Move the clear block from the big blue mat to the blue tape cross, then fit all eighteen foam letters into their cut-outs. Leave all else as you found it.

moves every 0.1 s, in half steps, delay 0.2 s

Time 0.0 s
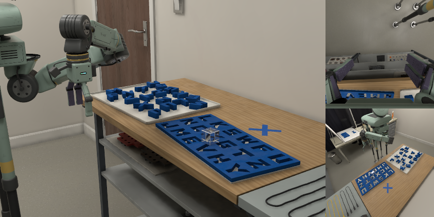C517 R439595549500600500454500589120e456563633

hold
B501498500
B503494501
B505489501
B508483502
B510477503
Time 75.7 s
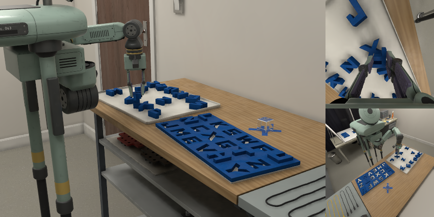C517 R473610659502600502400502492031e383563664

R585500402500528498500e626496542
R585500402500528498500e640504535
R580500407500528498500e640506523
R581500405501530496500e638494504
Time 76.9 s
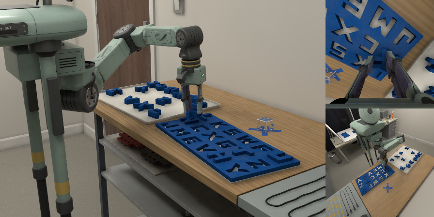C517 R526610597506600504415503553031e467560666

R582498406503528497500
R585498404503530497500
R585500404503530497500
R584502406503528497500
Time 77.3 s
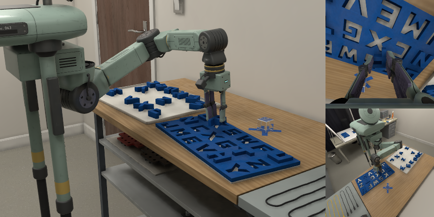C517 R546610574507600504430502572031e490562649

R584502406503528497500
R584506408503528497500
R570512425503524497500
R554518442503520497500
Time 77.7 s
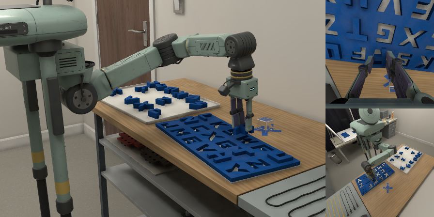C517 R563611553508600505447500585031e505564626

R531522470501512494500
R514522491
R505514503
hold
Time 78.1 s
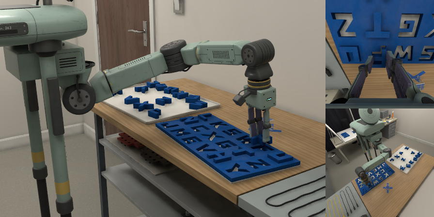C517 R572615542511599506458499591031e512567610

hold
hold
hold
R500500500
R500504500
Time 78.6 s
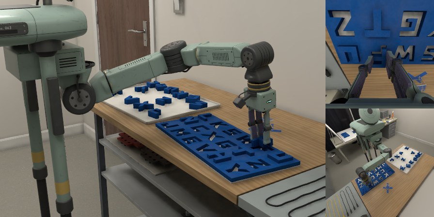C517 R573616543512599506458500591031e512568611

R500506502
R500506502
R498506500
R495504497
R495502497
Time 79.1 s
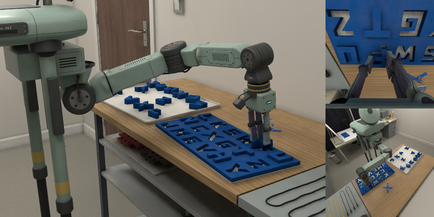C517 R573617543512599505458500591031e512568611

R498502500497500505500
R502504500493500513500
R504506501492500517500
R504506501493500515500
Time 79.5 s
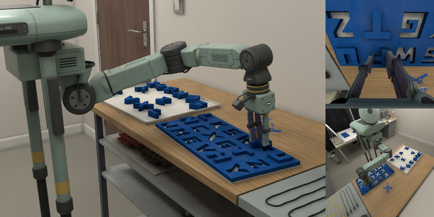C517 R572617543512599505458500591032e512569612

R503508503496500509500
R502510502
R502512500
R502512500500500500518
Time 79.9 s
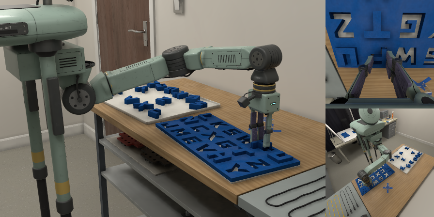C517 R573618543501600500458500591032e513572610

hold
hold
hold
hold
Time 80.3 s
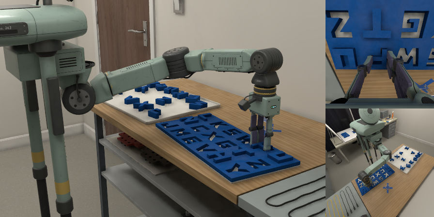C517 R573621543500600500458500591035e513573610

hold
hold
hold
R500486500
R500472502
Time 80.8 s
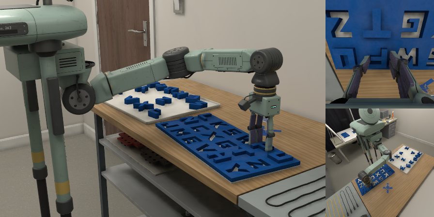C517 R573621543500600500458500591050e513573610

R496466507500498500500
R494468517500494500510
R487470542500492500500
R479472567500488500500
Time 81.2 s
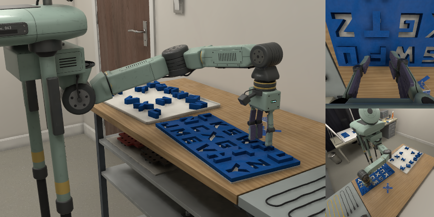C517 R573617544500600500458500591050e513571610

R470480596500486500500
R467488613500484500500
R463496619502482502500
R463500621502482502500
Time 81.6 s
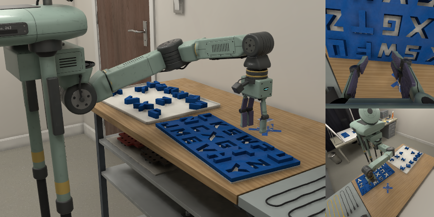C517 R569610557501600500450500587060e508567623

R463502621500482502500
R462502623500482502500
R463500619500482502500
R463500621502482502500
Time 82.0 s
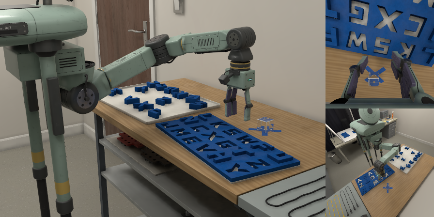C517 R561610583501600500439500579060e496567644

R463500621502482502500
R463500619500482502500
R463500621500482500500
R461500620502482500500
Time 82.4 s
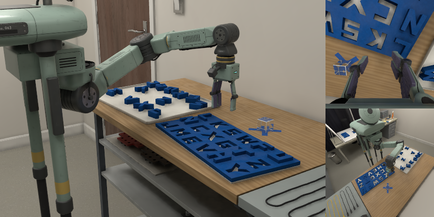C517 R553610609500600500429500571060e481567660

R463500619502482502500
R463502619500482502500
R464502617500482500500
R463500621502482500500
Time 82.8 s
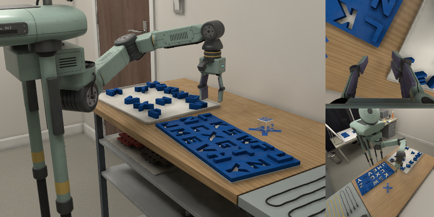C517 R545610635500600500420500560060e464569671

R463500619502484500500
R464502617502482500500e444490512
R470508598500484500500e454476504
R474510578500488500500
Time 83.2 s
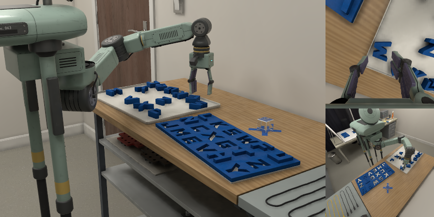C517 R537610660500600500413500550060e451571676

R485512550502492500500
R492512529
R498508510
hold
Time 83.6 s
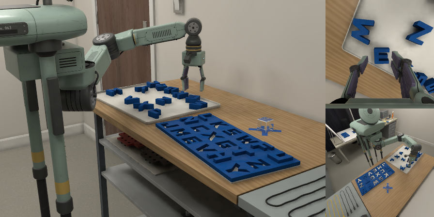C517 R531612677500600500409500541060e443569678

hold
hold
R500520500
R498540500500498500500
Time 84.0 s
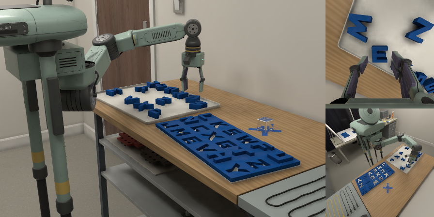C517 R531613679500600500409500541060e442569678

R498542500
R500528500
R500514500
hold
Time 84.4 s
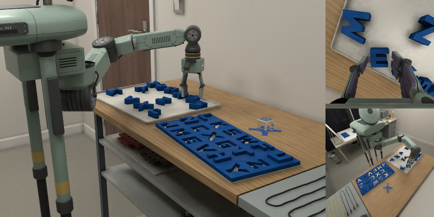C517 R531620679500600500408500540060e442572679

hold
R500500500500500500477
hold
hold
hold
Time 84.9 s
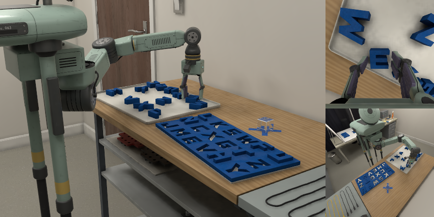C517 R531621679500600500408500540059e441573679

hold
hold
hold
hold
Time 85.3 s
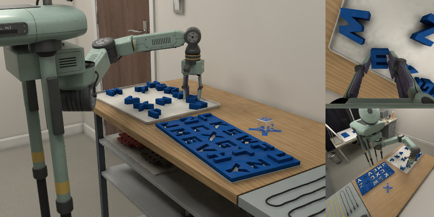C517 R531621679500600500408500540042e441573679

R500500500
R500498500
R500492500
R500478500
R500468500
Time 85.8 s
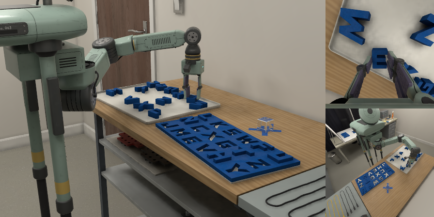C517 R531621679500600500408500540038e441573679

R500468500
R500474500
R500484500
hold
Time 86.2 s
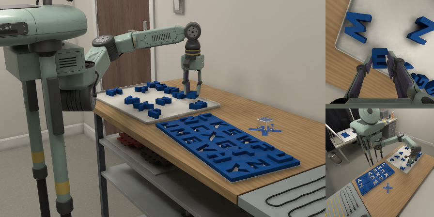C517 R531615679500600500408500540038e442570678

hold
hold
R499494485500492498500
R499488469500480498500
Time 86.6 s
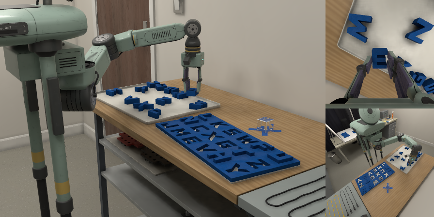C517 R531613679500600500408500540038e442570678

R496486446500466498500
R493488423501452496500
R492492398499440496500
R490496379499430496500
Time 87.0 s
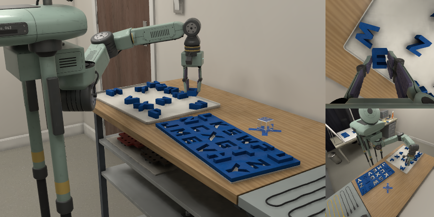C517 R530611670501600501403501522038e441567677

R490500371498426498500e513476489
R489500373497424497500e526492492
R491500375495424495500e536504494
R489500373497426495500e547506492
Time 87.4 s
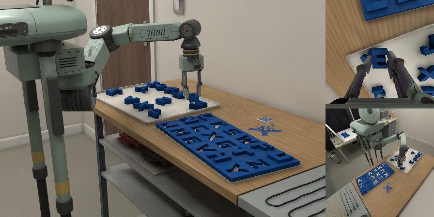C517 R528610648503600503403504478038e441561675

R490500371497426495500e556498486
R490500371495424495500e568500480
R490500371495424495500e574496473
R489500373495426495500e582498465
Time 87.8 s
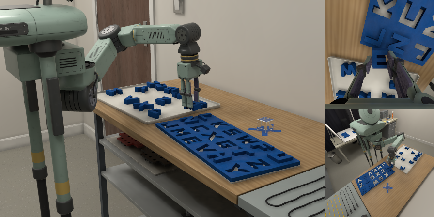C517 R526610621506600504429507430038e451561673

R490498371493424494500e590500456
R489500373493424494500e592500447
R490502371493424494500e596500435
R490506379493428494500e589500430
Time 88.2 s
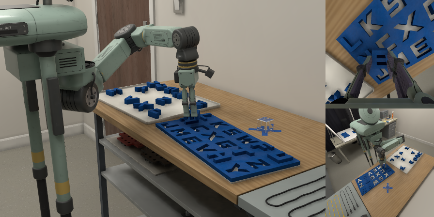C517 R523610590508600504484506401038e468560665

R492512398493438494500e572500436
R493520421495450495500e559512448
R497522456497470495500e537518471
R500524484499486496500
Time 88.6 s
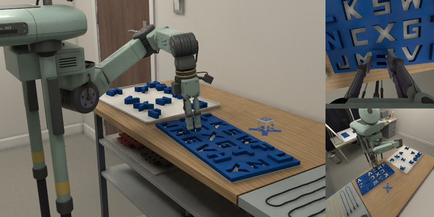C517 R521612566510599505532502405038e487559650

R500516498
hold
hold
hold
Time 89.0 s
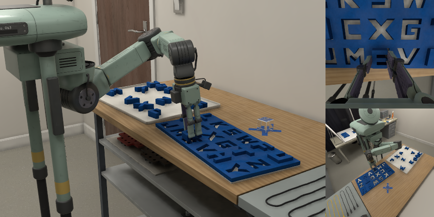C517 R521616562512599506542500409038e492561646

hold
R500504500
R500506500
R500506500
R498504500
R494502499
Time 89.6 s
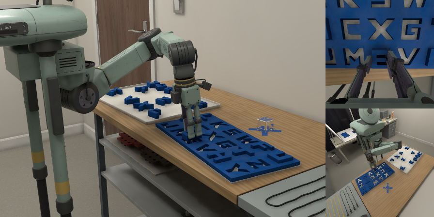C517 R521617562512599506542500409038e492561646

R494502499497500503500
R500504500494500509500
R504506501493500515500
R506506501492500517500
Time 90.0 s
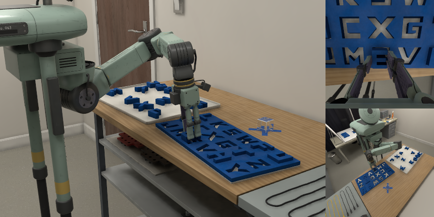C517 R520617562511599505542500409038e492562647

R504508501495500513500
R503510503
R502510500
R502510500
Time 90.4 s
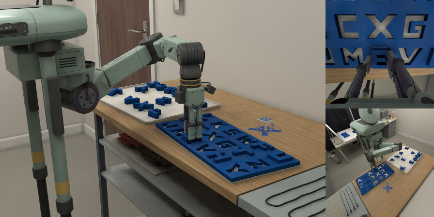C517 R521619562501600500542500409038e493566648

R500508500500500500518
hold
hold
hold
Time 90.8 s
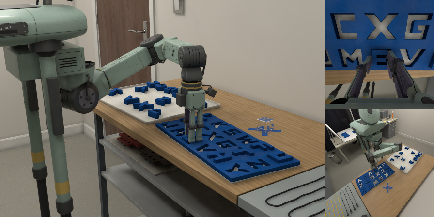C517 R522621563500600500542500409039e493567648

hold
hold
hold
hold
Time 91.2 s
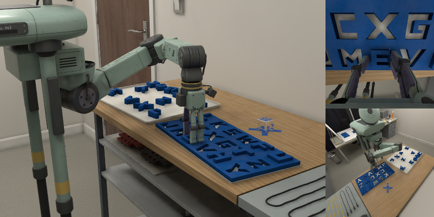C517 R522621563500600500542500409056e493567648

R500488500
R500474502
R496468507
R492468517500498500507
R483468541
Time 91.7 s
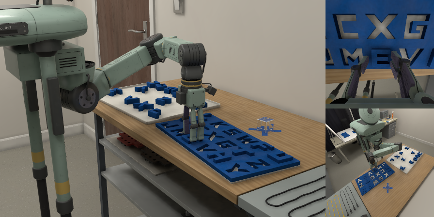C517 R522618563500600500542500409056e493566648

R469470565500496500500e449502552
R458480589500496500500e429516570
R449490608500496502500e408526582
R446496613500494502500
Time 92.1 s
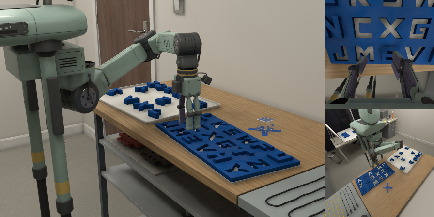C517 R518611571501600500543500410063e486564654

R443500616502494502500e371506572
R443500618502494502500e359502561
R445500617e348496546
R445502617502496500500e341496532
